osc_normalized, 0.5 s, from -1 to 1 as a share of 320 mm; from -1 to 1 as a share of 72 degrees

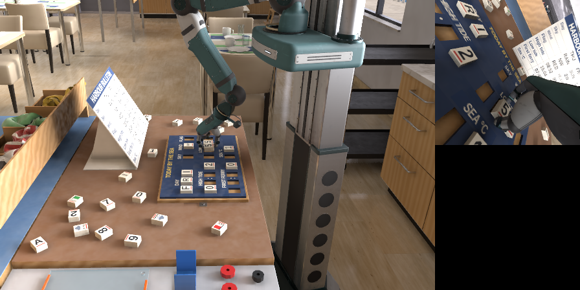R 267 -147 841, -16 -26 -95, 98 -17 -12, 21, tips 16 22 125, 15 71 125, 7 44 67. Base. Camera 635 1239 1540, -25 -86 -44, -96 27 2

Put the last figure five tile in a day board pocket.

[0.011, 0.016, -0.023, -0.020, -0.061, 0.004, 0.88, 0.000, 0.000, 0.000, 0.000, 0.000, 0.000, 0.000, 0.000, 0.000, 0.000, 0.000, 0.000]
